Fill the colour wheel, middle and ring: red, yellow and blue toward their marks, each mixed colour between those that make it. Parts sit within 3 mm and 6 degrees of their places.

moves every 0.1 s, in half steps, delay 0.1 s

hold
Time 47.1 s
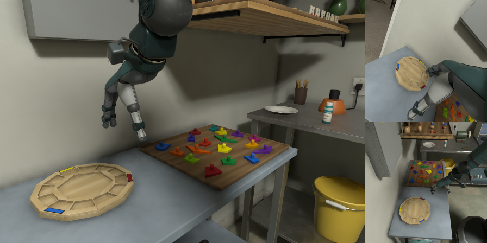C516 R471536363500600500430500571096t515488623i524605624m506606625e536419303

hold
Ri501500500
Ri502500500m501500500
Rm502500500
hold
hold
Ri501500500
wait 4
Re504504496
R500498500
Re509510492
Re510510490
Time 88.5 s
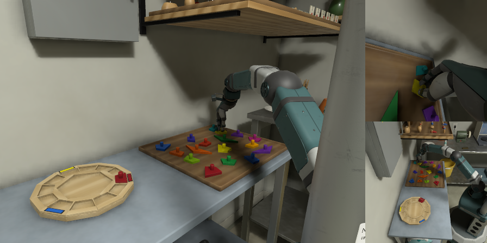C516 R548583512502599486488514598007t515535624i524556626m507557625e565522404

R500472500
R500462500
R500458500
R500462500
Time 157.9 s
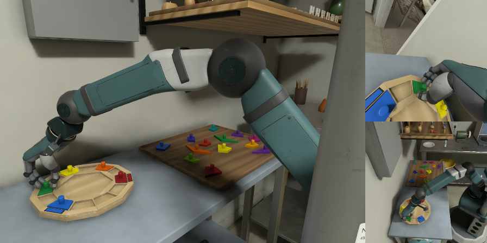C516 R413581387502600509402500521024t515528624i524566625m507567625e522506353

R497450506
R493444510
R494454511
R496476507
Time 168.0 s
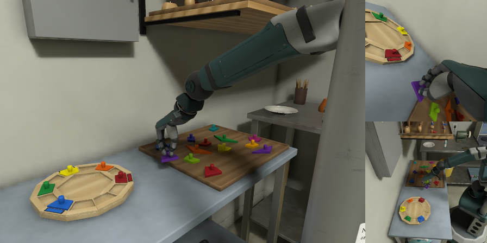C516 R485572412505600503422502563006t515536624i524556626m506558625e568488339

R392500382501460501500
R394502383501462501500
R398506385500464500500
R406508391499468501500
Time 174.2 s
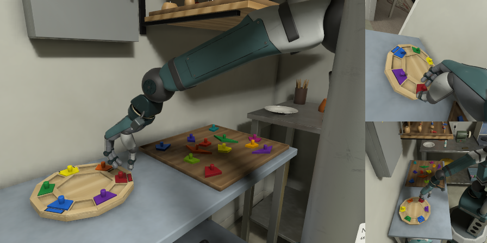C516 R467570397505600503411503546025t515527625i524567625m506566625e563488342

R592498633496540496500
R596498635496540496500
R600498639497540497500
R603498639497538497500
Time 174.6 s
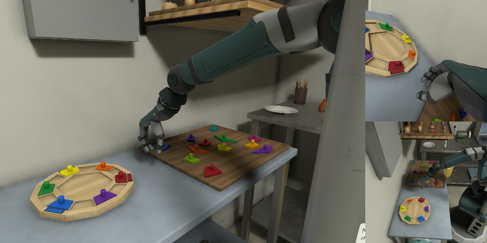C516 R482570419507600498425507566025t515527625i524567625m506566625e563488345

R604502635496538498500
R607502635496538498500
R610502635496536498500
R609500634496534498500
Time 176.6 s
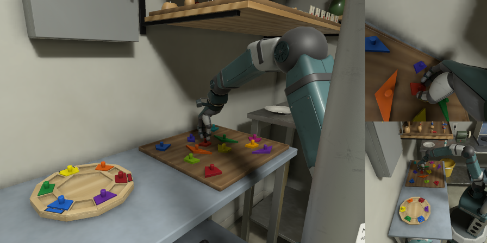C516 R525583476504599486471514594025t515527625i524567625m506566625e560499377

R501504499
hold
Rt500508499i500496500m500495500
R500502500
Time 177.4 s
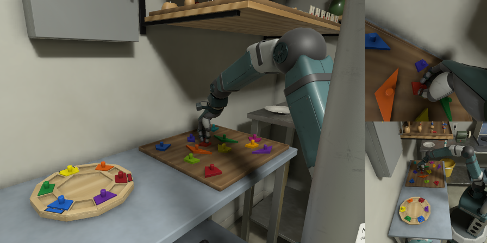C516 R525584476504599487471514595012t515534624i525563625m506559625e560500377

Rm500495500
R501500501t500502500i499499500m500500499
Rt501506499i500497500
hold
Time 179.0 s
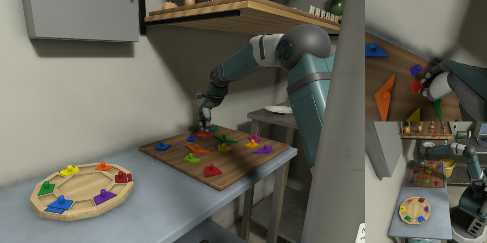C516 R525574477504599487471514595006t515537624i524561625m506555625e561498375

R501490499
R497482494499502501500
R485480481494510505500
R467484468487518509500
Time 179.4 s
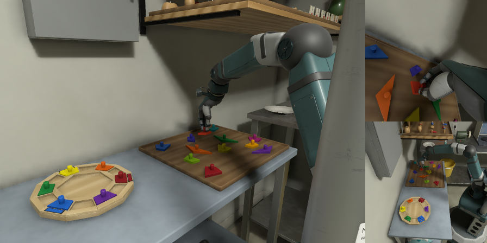C516 R524571475502599485473515595006t515537624i524561626m506555625e561497374

R444490446480528513500
R422496428473538517500
R408500416470544517500
R403502413467546514500
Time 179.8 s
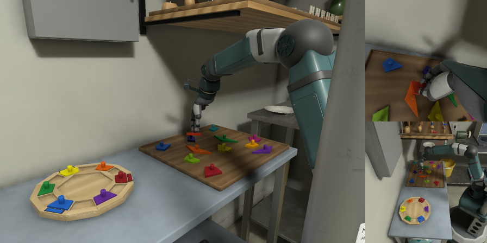C516 R509570461486594470494530595006t515537624i524561626m506555625e558496370

R400504410467548509500
R398506409467548506500
R400506410470548503500
R401504412472548499500
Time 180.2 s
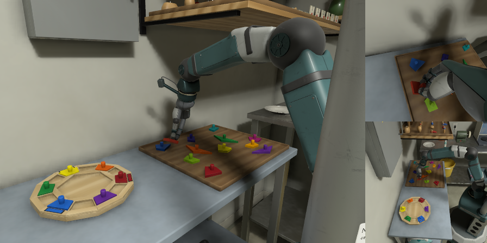C516 R489570443469585458523550583006t515537624i524561626m506555625e551496367

R400500410475546493500
R399500406476546489500
R397498399479546487500
R402498398482546484500
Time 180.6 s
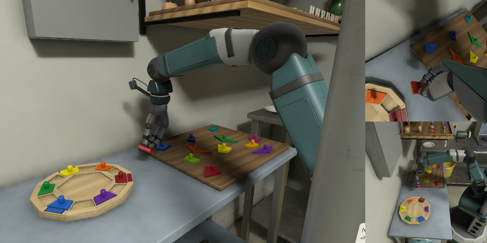C516 R471570426460580456547560565006t515537624i524561626m506555625e544498366

R403498399487546480500t500501500i500497499
R403500405489544477500
R409508418494540479500
R422518434498534480500t500503499
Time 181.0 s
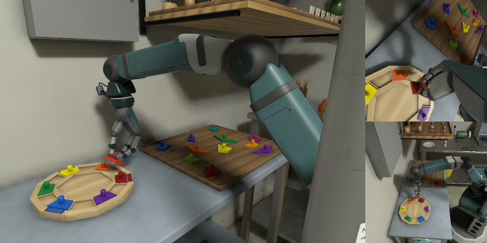C516 R449571404458583463575554538006t515536624i524560625m506555624e527506363

R444526454499524484500
R466532472499516490500
R486528488
R496522496500502500500t501502500
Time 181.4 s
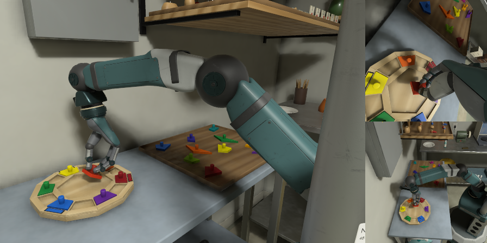C516 R440577397461586468584548527006t515537624i524560625m506555624e518513363

R501518501
R501518501
R496516496500498500500
R489514491
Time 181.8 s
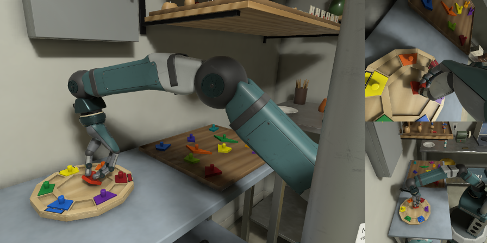C516 R440580396461586468583548527006t515537624i524560625m506555624e518514362

R488512490500498500500
R489512491500498500500
hold
R496510498500498500500
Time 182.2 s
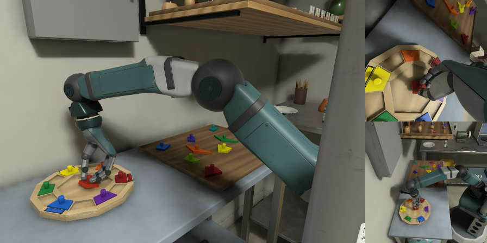C516 R438581395461586467583548528007t514534625i524557624m506555624e516515362

hold
Rt502506498i500503501m500499500
Rt501505499i500502501
R499502501t500502500i500501501
R499498501t500499500i500501500m500501500
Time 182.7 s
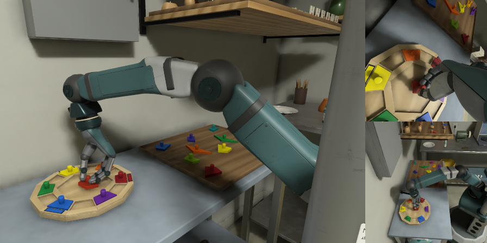C516 R438582394461586467583548529007t514533625i523556624m506554625e516515362

R500494500t500497500i500503500m500504500
R501492501t500495500i500505500m500506500
R501482501t501493499i501510501m500511500
R501474501500496503500t501496499i501506501
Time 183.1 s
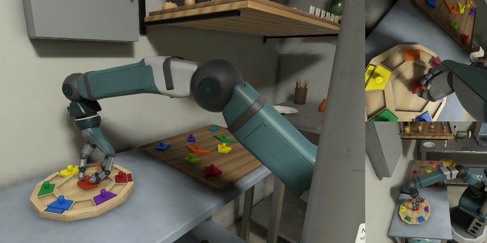C516 R438580394461586467583548529016t514529625i523560624m506559625e516515362

R500472500500486506500m500505501
R500478500500472511500i500501501
R499488501502454520500t500501500
R500494503503436527500
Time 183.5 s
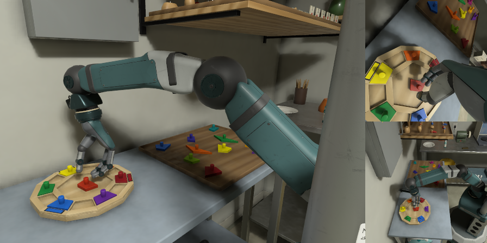C516 R437576394462584461575553540025t515527624i524566625m506566625e520511361

R500498503507424529500
R497500503513418529500
R496500501517416527500
R497498500522414526500
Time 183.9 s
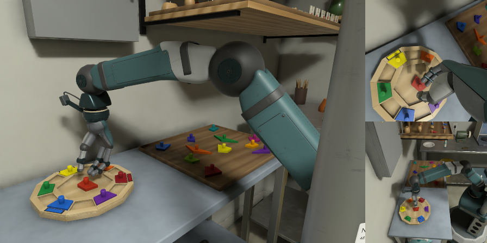C516 R437575394470580448532560573024t515527624i524566626m506566626e527505359

R497498500527414524500
R496496498530414521500
R496496496536416518500
R497498494539416516500
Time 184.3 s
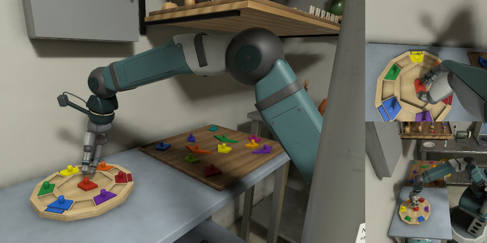C516 R437575394487585450481548586024t515527624i524566626m506566626e531501357

R499498493543416514500
R499498493548418513500
R500498492546428512500
R500498492542438507500
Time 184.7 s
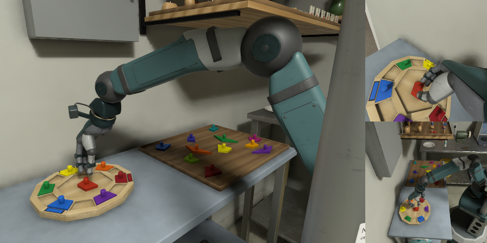C516 R437575394502598478425515564024t515527624i524566626m506566626e538496352

R500500494531456504500
R500500494521472502500
R502500496510488502500
hold
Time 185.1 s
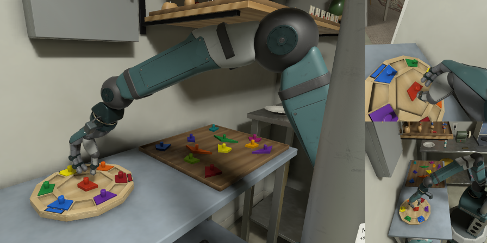C516 R437575394502600498410503543024t515527624i524566626m506566626e541495350

R500500500500500500500
hold
R500502500
R497516500
R494530500
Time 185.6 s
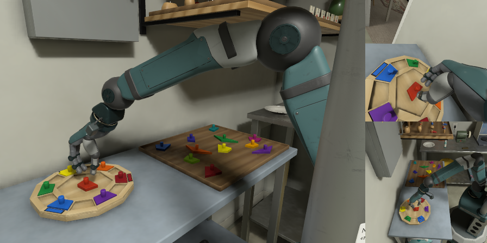C516 R437575394502600499409502542024t515527624i524566626m506566626e540495350

R494534497
R497528497
hold
R500506500
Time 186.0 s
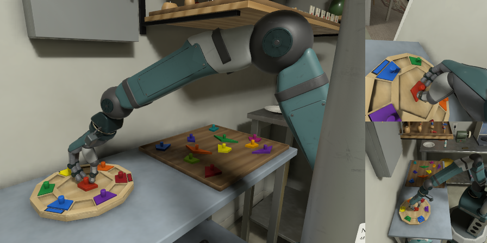C516 R437581393502600499409502542024t515527624i524566626m506566626e538496351

hold
Rt500505500i500494500m500494500
hold
Ri500493499m500494499
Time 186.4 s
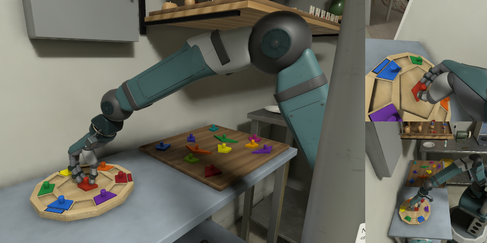C516 R436582393502600499409502542016t515531624i524562626m506562626e538496351

Rt500504500i500493499m500494499
Rt500504500i500494500m500495500
Rt500504500m500496500
Rt500499500i499500500m500495500
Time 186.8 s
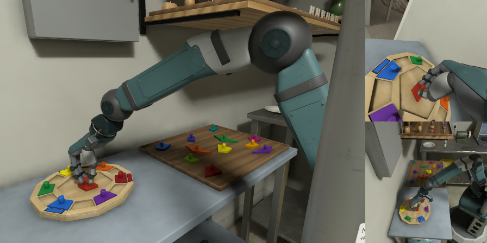C516 R436582393502600499409502542008t515534624i524556626m506556625e538496351

Rt500503499i499498499m500499499
Rt501505499
Ri500497499m500500499
hold
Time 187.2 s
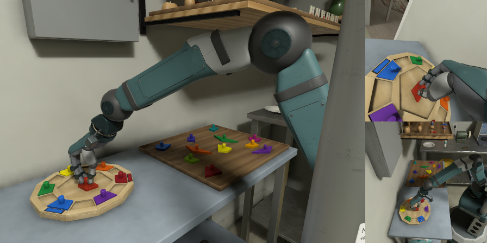C516 R436582393502600499409502542007t515534624i524556625m507556625e538496351

Rm500498500
R500498500t500504499
hold
R500494500
R500490500
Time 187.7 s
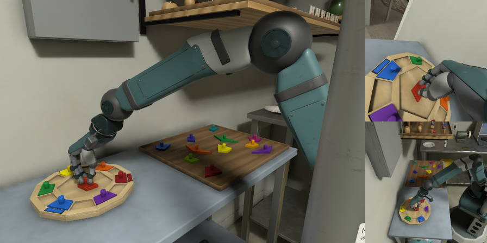C516 R436582393502600499409502542006t515535625i524556625m507556626e538496351

R504484504
R511480512
R524480529503504500500
R542488551504508502500
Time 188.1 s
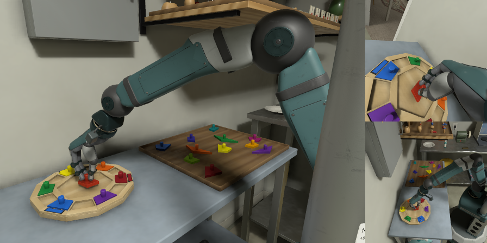C516 R437579394502600500409502542006t515535625i524556625m507556626e540496351

R554496567504512502500
R558498577504514502500
R551502570503512500500
R538504552503508500500
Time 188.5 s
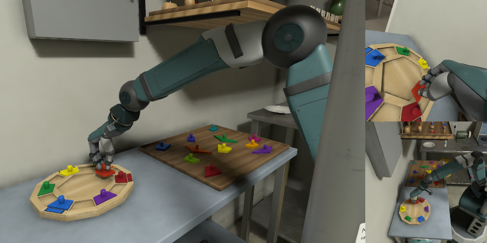C516 R448577408501600503413499550006t515535625i524556625m507556626e545494353

R523504531501504499500
R512502516501502499500
hold
hold
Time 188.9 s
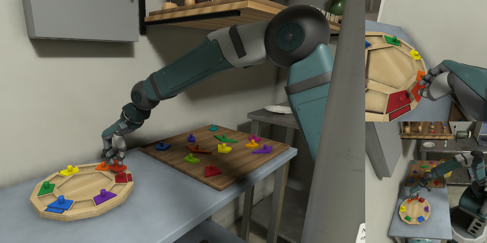C516 R452578414501600504415499552006t515535625i524556625m507556626e546494354

hold
R503506500497506503500
R506512500494512505500
R504516499494510503500
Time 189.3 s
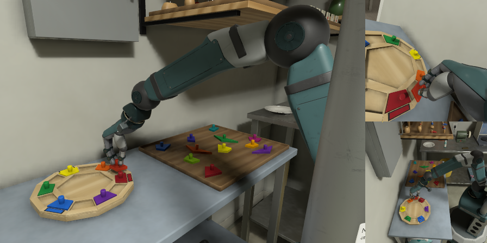C516 R452579414500600502416499554006t515535625i524556625m507556626e546494354

R501514499
R497510497500500500500
R495506494
R492504491500498500500
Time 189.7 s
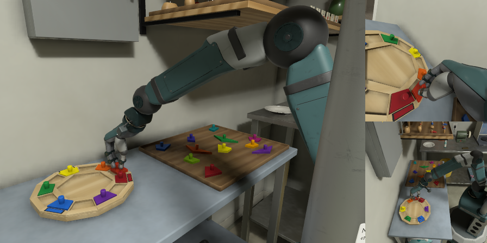C516 R452581413499600500418499557006t515535625i524556625m507555625e546494354

R489502488500496500500
R489502488
R492500491
R496502496
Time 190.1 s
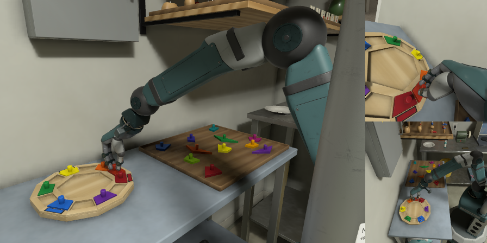C516 R451581411499600500417499555006t515535625i524556625m507555625e545494354

R499506499
hold
R499506499t502505499i499498500m500499499
hold
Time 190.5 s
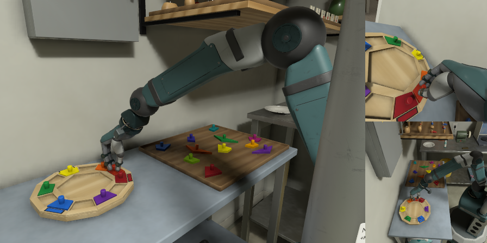C516 R450582411499600500417499555006t514534625i524555625m506555625e545494354

R499504499
Rt501504499i500499500
Rt500501500m500499500
Rt500499500i500501500m500501500
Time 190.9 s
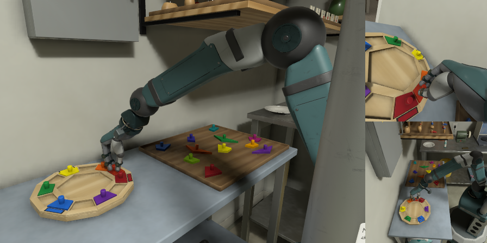C516 R450582411499600500417499555006t514534625i524555626m506555625e545494354

Rt500496500i500503500m500503500
R499502499t500495500i500506500m500505500
Rt501491500i500511500m500511500
Rt501494499m500510500
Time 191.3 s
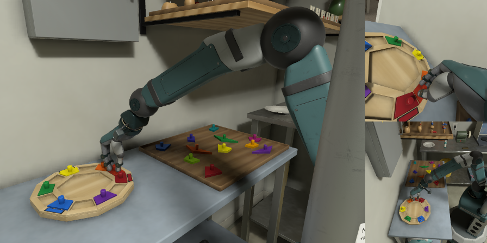C516 R450582411499600500417499555014t514530625i524559626m506559625e545494354

Rt501498499i500505499m500506500
Rt500501500
Rm500499501
hold
